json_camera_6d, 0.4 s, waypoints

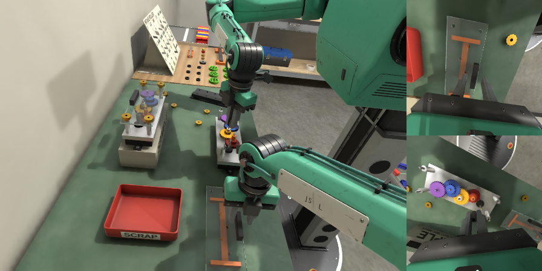R 89 -41 734, -10 78 62, 55 56 -62, 12. L 91 199 565, -10 78 62, 99 10 5, 34. Base. Camera 552, 10 -78 -62
{"right": {"position": [0.089, -0.041, 0.734], "rotation": [0.831, -0.278, 0.482, 0.547, 0.564, -0.618], "gripper": 0.012}, "left": {"position": [0.091, 0.199, 0.565], "rotation": [0.025, -0.620, 0.784, 0.994, 0.096, 0.045], "gripper": 0.034}, "base": [0.000, 0.000, 0.000]}

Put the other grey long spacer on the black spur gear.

{"right": {"position": [0.090, -0.011, 0.728], "rotation": [0.831, -0.274, 0.485, 0.548, 0.561, -0.620], "gripper": 0.000}, "left": {"position": [0.091, 0.199, 0.565], "rotation": [0.025, -0.620, 0.784, 0.994, 0.097, 0.045], "gripper": 0.034}, "base": [0.000, 0.000, 0.000]}
